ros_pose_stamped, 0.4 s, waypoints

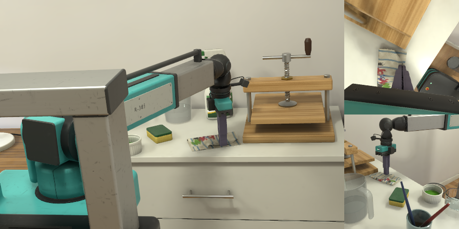R 734 -257 838, 6 2 -100, -94 -32 -6, 2. Camera -1041 -493 1565, 92 21 -33, 19 -98 -9
pose: {position: {x: 0.7345, y: -0.2565, z: 0.8378}, orientation: {x: -0.813, y: 0.581, z: -0.019, w: 0.026}}
gripper: {position: 0.0015}

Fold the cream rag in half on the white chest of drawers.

pose: {position: {x: 0.7362, y: -0.2558, z: 0.8367}, orientation: {x: -0.813, y: 0.582, z: -0.019, w: 0.026}}
gripper: {position: 0.0007}
